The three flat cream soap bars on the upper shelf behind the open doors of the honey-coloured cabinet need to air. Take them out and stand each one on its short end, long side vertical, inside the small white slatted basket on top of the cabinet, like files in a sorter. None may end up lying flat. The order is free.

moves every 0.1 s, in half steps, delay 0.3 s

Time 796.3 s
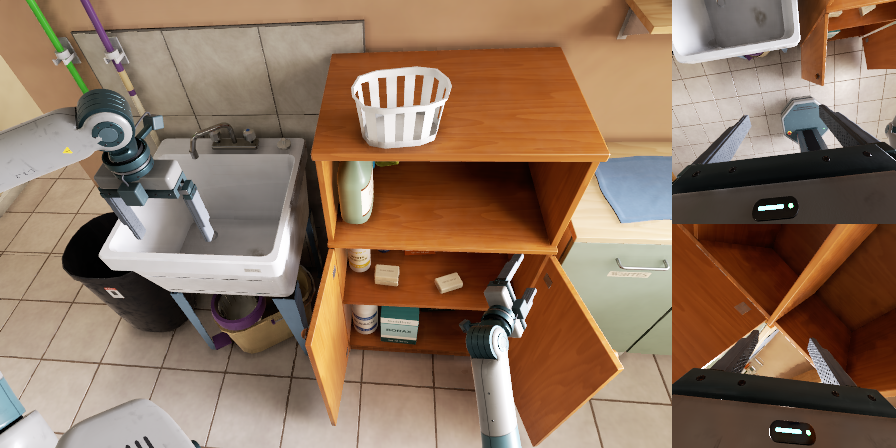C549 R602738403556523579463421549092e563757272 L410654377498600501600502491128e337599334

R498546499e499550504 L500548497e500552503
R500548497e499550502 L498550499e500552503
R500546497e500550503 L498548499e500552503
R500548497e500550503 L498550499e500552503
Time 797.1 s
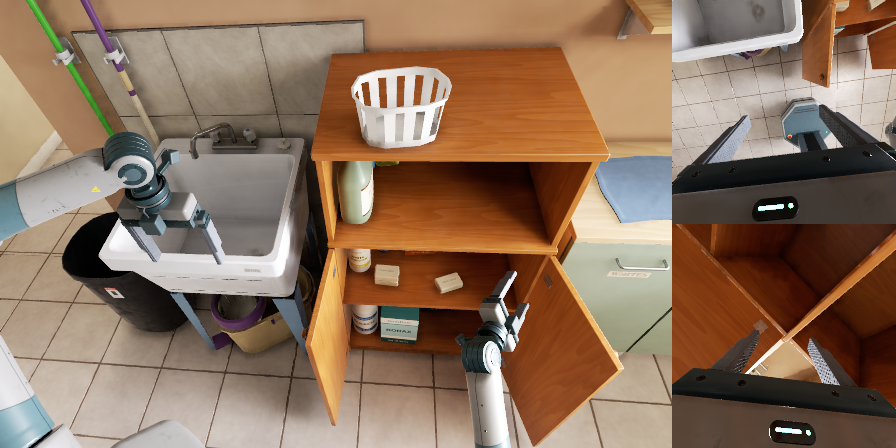C549 R602757403556523579463421549092e562775271 L410673377498600501600502491128e337617335

R498550499e499554502 L498552499e500554503
R500550497e499552502 L498550499e500554503
R500548497e499552502 L498550499e500552503
R500548497e500550503 L500548497e500552503
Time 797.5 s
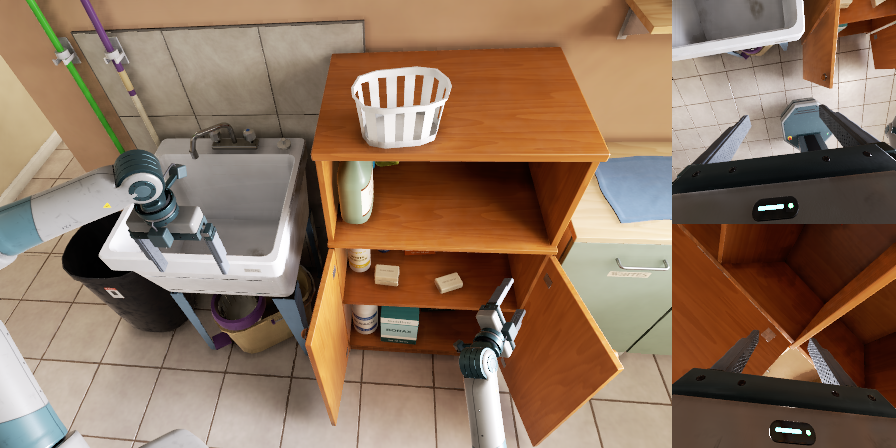C549 R602766403556523579463421549092e562784271 L410682377498600501600502491128e337626335

R498546499e499550504 L500548497e502552501
R498550499e499552504 L500550497e500554503
R498548499e499552504 L498550499e500554503
R498548499e500552503 L498550499e500554503
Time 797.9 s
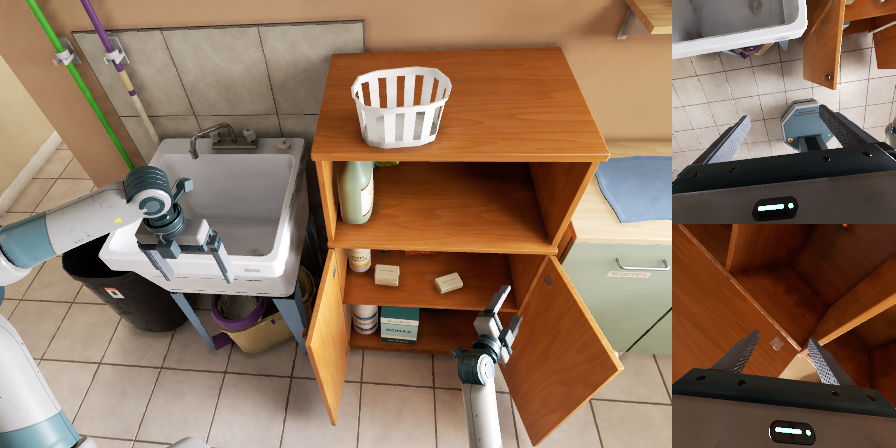C549 R602775403556523579463421549092e562793271 L410691377498600501600502491128e337635335

R498548499e500552503 L498550499e499554502
R500552500e499552502 L497554497e499554502
R500550500e499552502 L497552497e499552502
R498548499e500550503 L500548497e502552501
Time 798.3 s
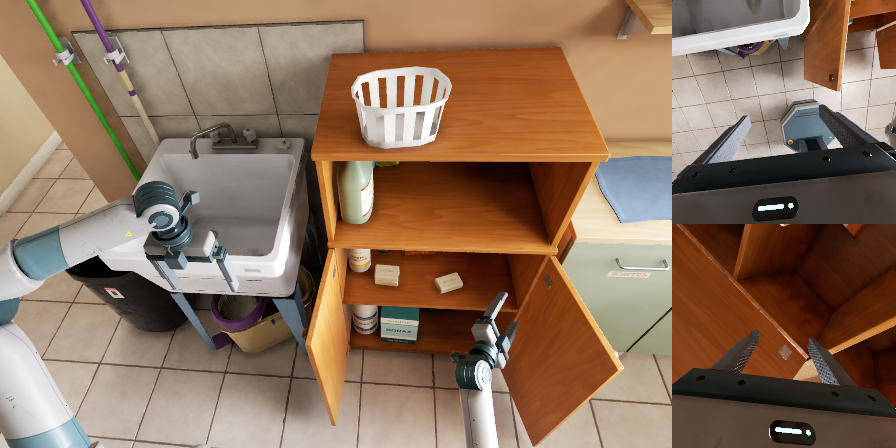C549 R602784403556523579463421549092e562802271 L410700377498600501600502491128e337644335

R500546497e500552503 L500548497e502552501
R500548497e500552503 L500548497e502554501
R500548497e500552503 L498550499e500554503
R498550499e499552502 L498552499e500554503
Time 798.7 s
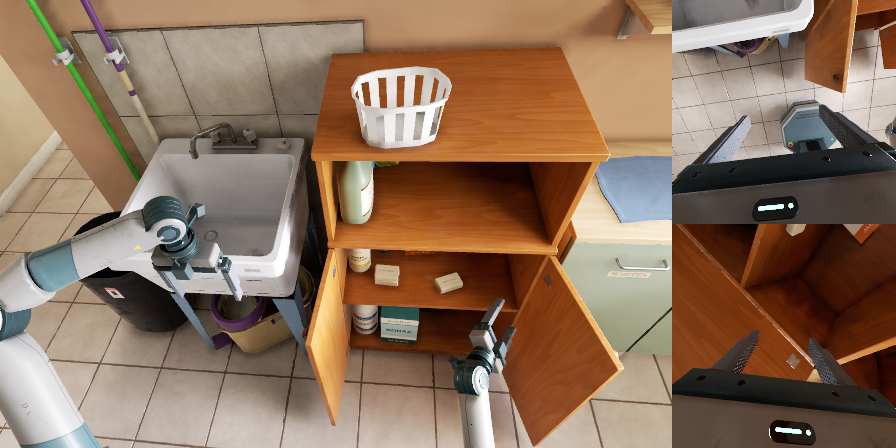C549 R602793403556523579463421549092e562811271 L410709377498600501600502491128e337653335

R498550499e499552502 L498550499e500554503
R500550500e499552502 L498550499e500554503
R500548500e500552503 L498550499e500552503
R498548499e499552502 L500550497e500552503
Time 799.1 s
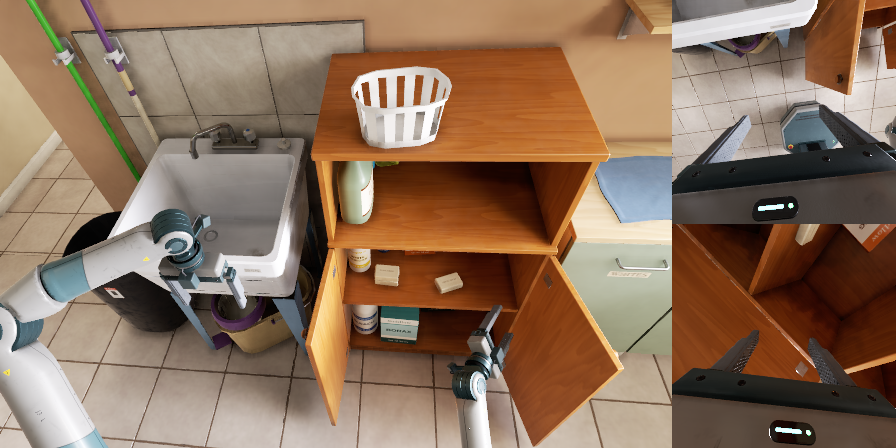C549 R602802403556523579463421549092e562820271 L410718377498600501600502491128e337663335

R498546499e500550503 L500548497e502552501
R498548499e499552502 L500550497e502552501
R500548500e500552503 L498550499e502552501
R500546500e500550503 L498546499e502552501
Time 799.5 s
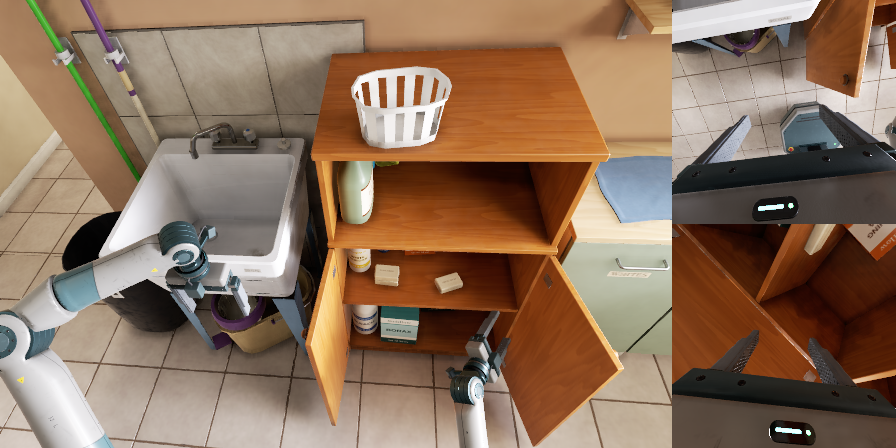C549 R602812403556523579463421549092e562829271 L410728377498600501600502491128e337672335

R500540497e502548504 L498540499e503550500
R500532497e505542504 L498532499e503542500
R498522499e502532504 L498524499e503532500
R498514499e502520504 L498516499e502520501
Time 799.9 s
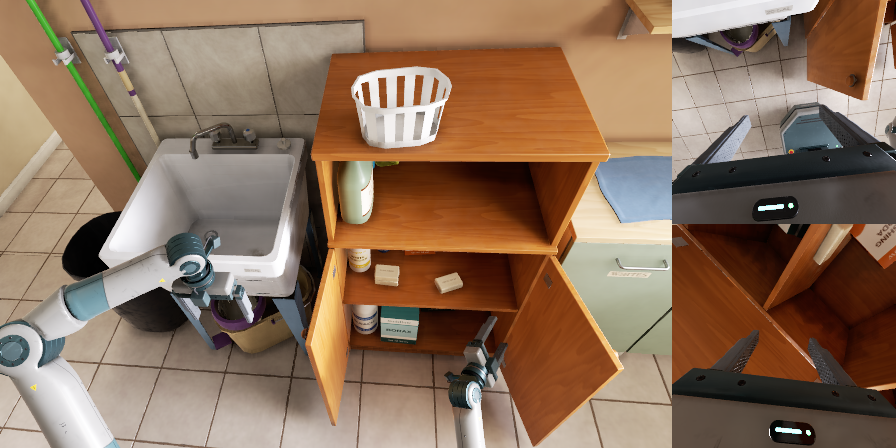C549 R602820403556523579463421549092e562838272 L410736377498600501600502491128e337681335

hold
hold
hold
R500500500
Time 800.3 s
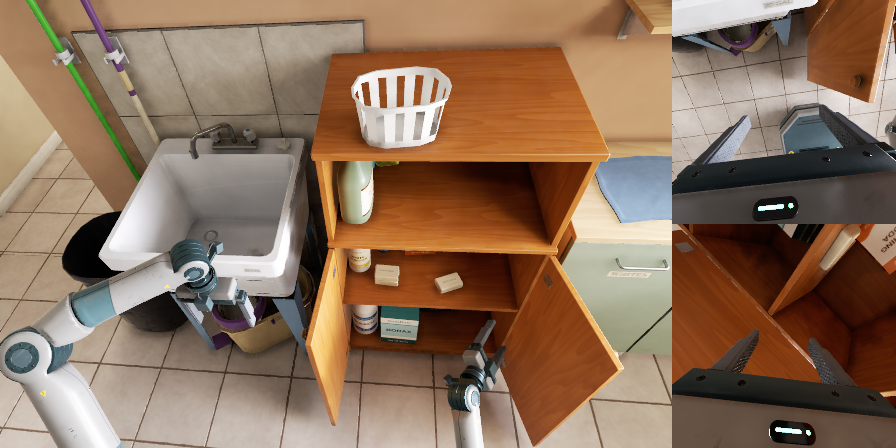C549 R602825403556523579463421549092e563844272 L410741377498600501600502491128e337687334

R500508500e499510502 L500508497e500512503
R500522500e499524502 L500524497e500526503
R498540499e497540500 L498542499e497544503
R498554499e496550499 L498556499e496554505
R498558499e494554498 L498560499e496556505
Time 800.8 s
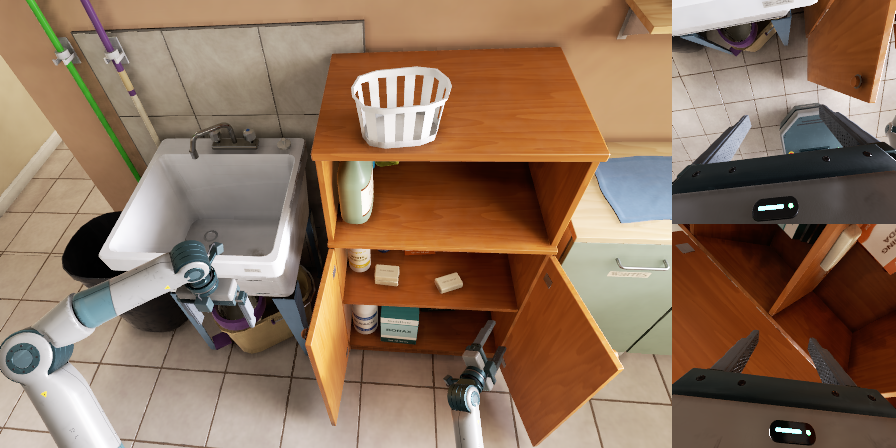C549 R602826403556523579463421549092e563845272 L410742377498600501600502491128e338687334

R500554500e496552499 L500556497e497554503
R501548498e499550502 L500548497e502550501
R501546498e502550501 L498546499e502550501
R500538497e505548504 L500538500e503548500
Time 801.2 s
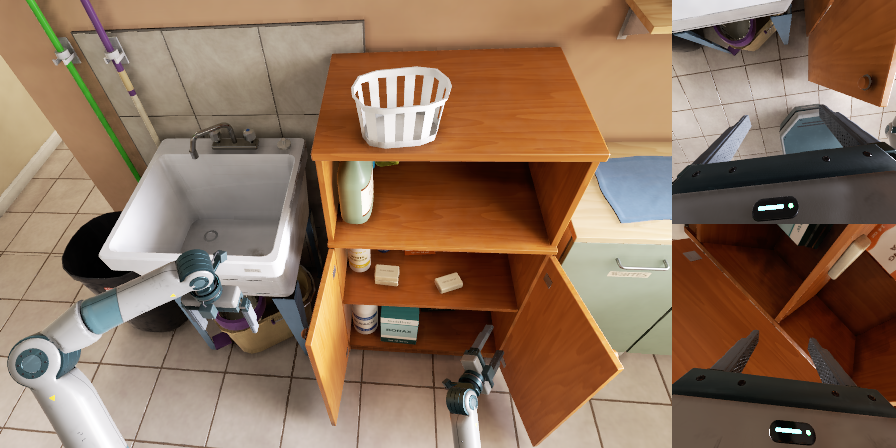C549 R602836403556523580463421549092e562855271 L410752377498600501600502491128e337698335

R498522499e505534507 L500524500e504536498
Re503518505
hold
hold
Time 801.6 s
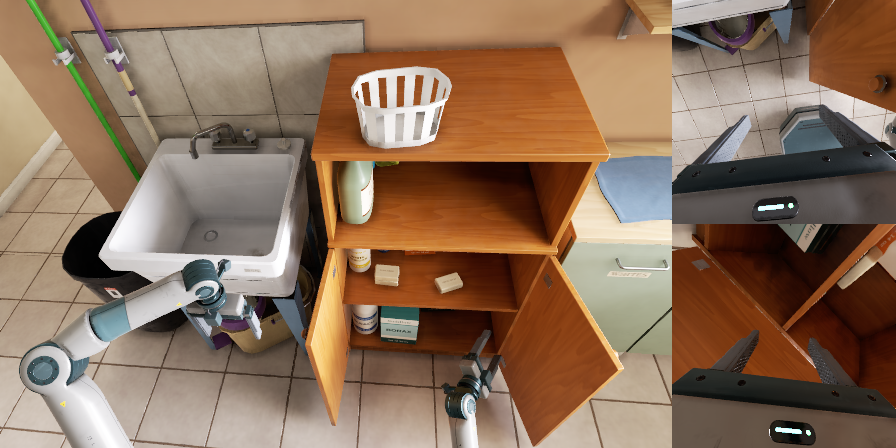C549 R602844403556523579463421549092e563862271 L410759377498600501600502491128e337704335

hold
R492490519497506495500
R483478540492512488500
R472466570483516483500
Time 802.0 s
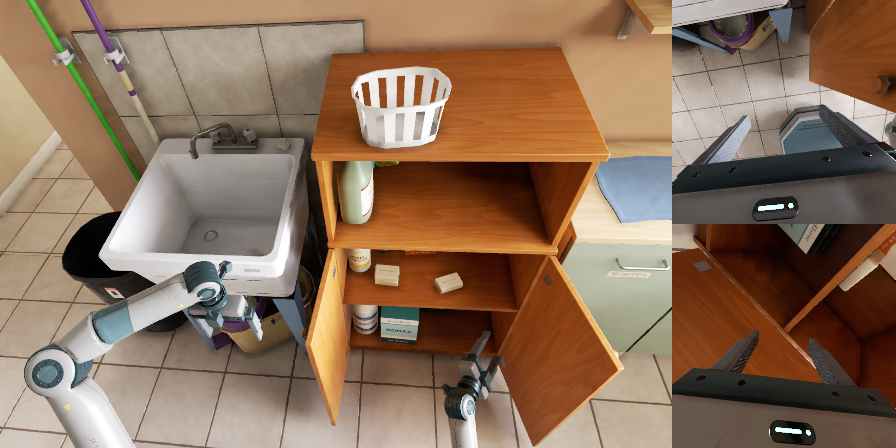C549 R602845403556523579463421549092e563864272 L410761377498600501600502491128e338706334

R465462588477520481500
R461460600471520482500
R457464601467520484500
R452466598464520487500
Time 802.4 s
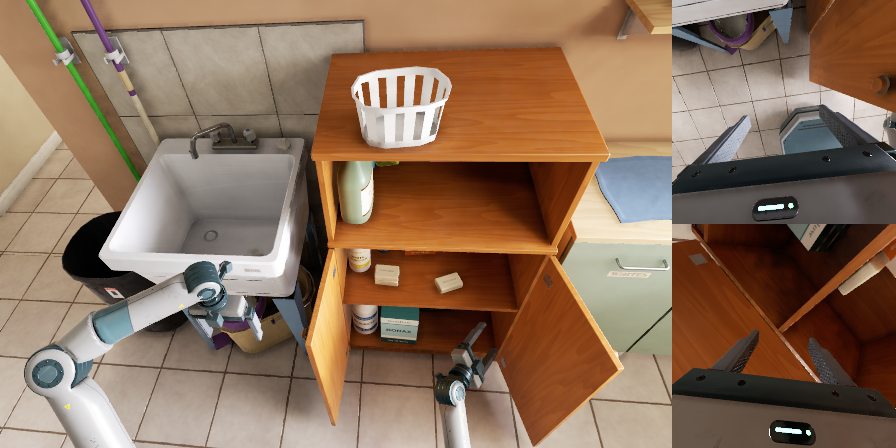C549 R599841411563524574461427557092e560864282 L410761377498600501600502491128e338706334

R445470594462518490500
R433472590459514493500
R424474582458510497500
R411478572457508499500
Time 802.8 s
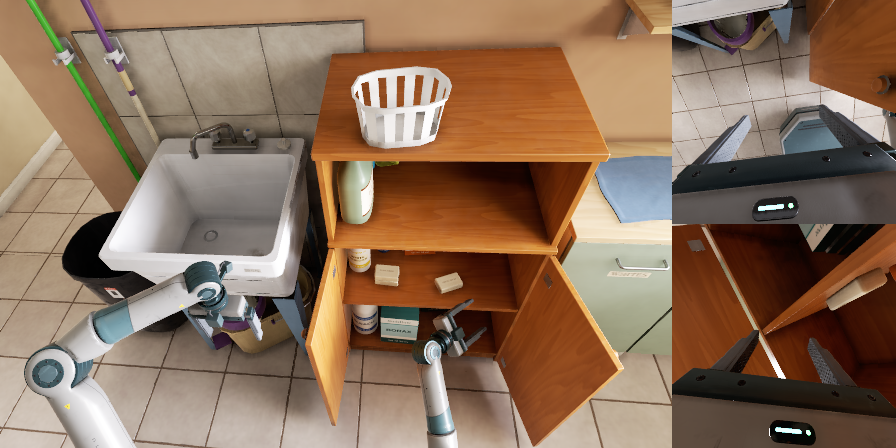C549 R592836429574531559463445575092e551856311 L410761377498600501600502491128e338706334

R403482563458506502500 L500500497
R398488554456502503500
R400492545458500505500
R408498534462496506500
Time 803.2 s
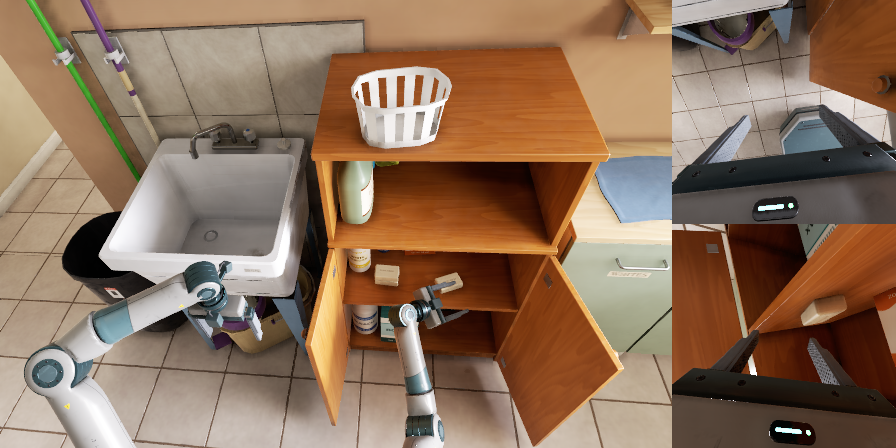C549 R576832445579544543468470590092e534837339 L410761377498600501600502491128e338706334

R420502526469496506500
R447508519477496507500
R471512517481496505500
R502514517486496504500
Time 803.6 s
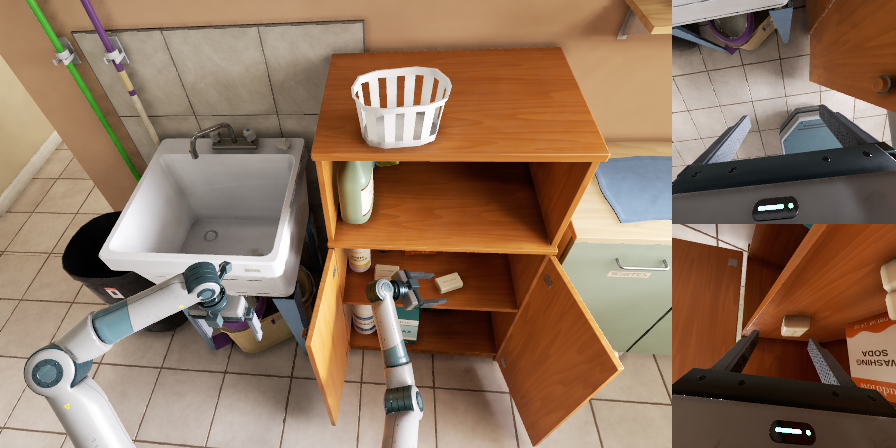C549 R561831451578553532468489594092e523826350 L410761377498600501600502491128e337706334

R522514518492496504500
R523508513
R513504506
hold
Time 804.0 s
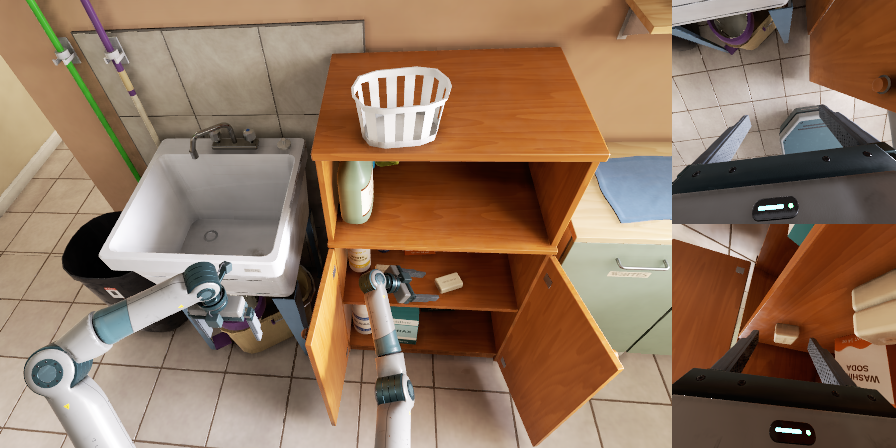C549 R557834455576559527467499594092e517817355 L410761377498600501600502491128e337706334

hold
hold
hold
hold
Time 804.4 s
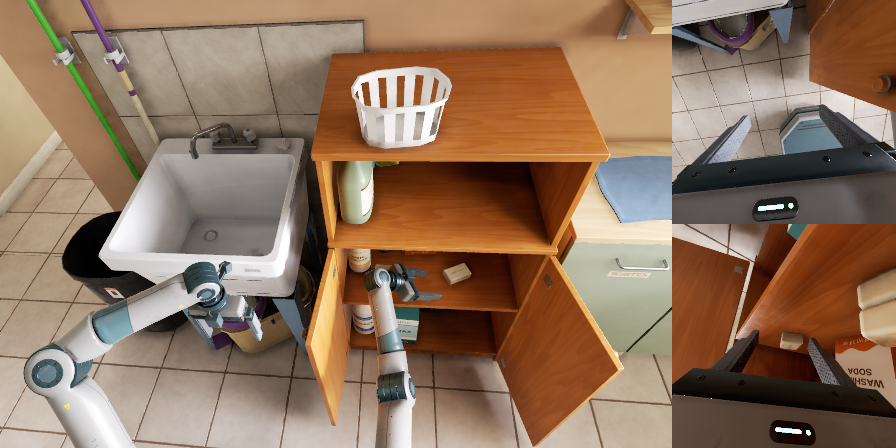C549 R559835456575560528466500594092e518815356 L410761377498600501600502491128e337706334

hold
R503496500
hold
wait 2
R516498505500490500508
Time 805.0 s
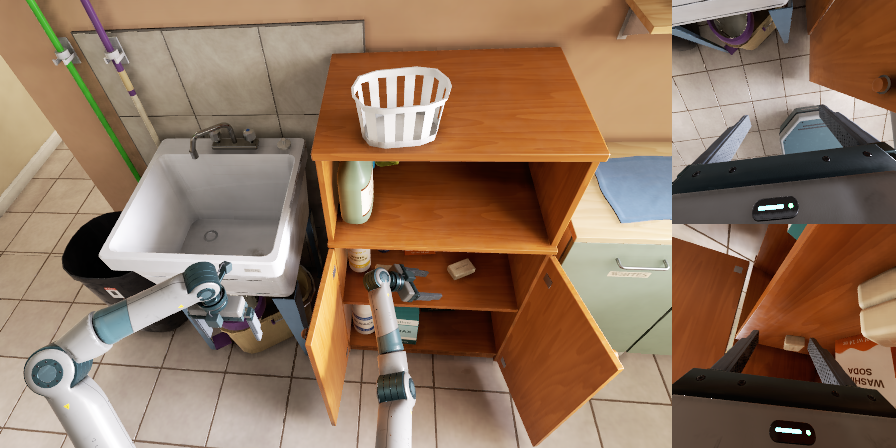C549 R559835456575560528466499594092e518815356 L410761377498600501600502491128e337706334

R533498513500480500516
R551502523500470500500
R557504528500466500500
R563504530500464500500e555520480
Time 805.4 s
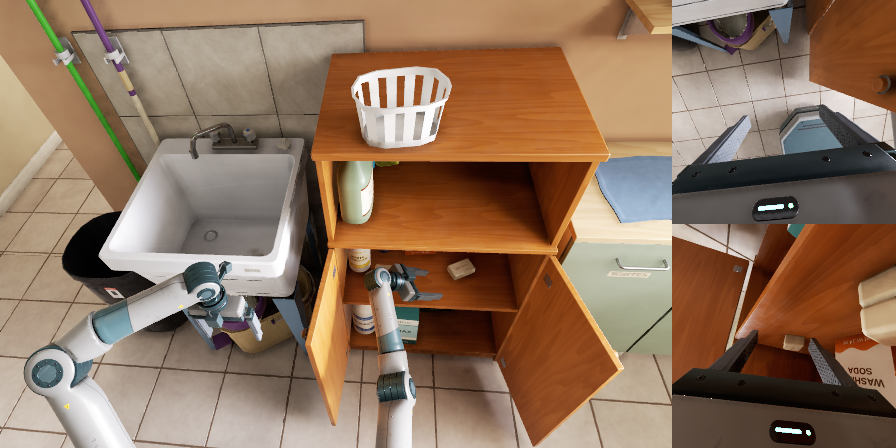C549 R560835457575560529464499593100e519815355 L410761377498600501600502491128e337706334

R563504533500466500500
R562508537502466501500
R561512542502470501500
R559516542502474501500
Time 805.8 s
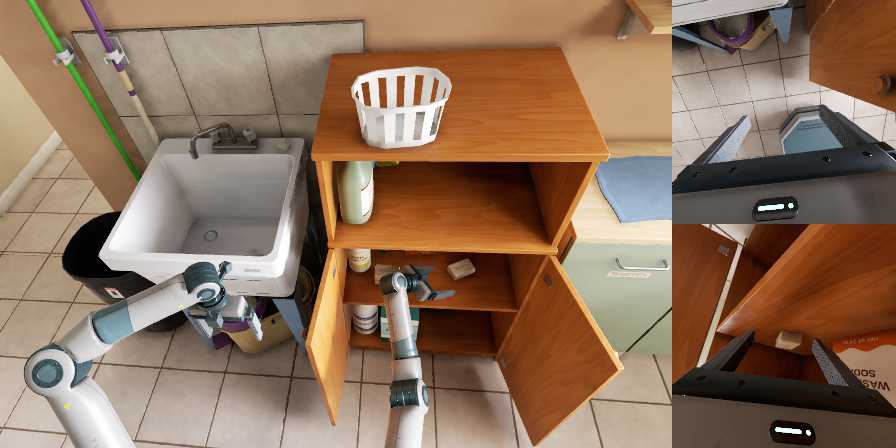C549 R570835461568560542448500585108e528819352 L410761377498600501600502491128e337706334

R553518543500480500500
R548522539500486500500
R539520531
R527512508502496501500
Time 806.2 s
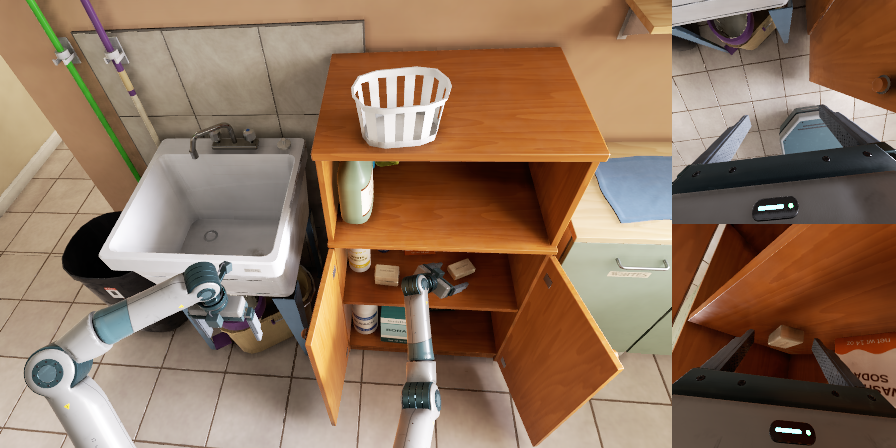C549 R580838469559560554433500574108e536818350 L410761377498600501600502491128e337706334

R515504484
R512498469
R514500463
R516498464
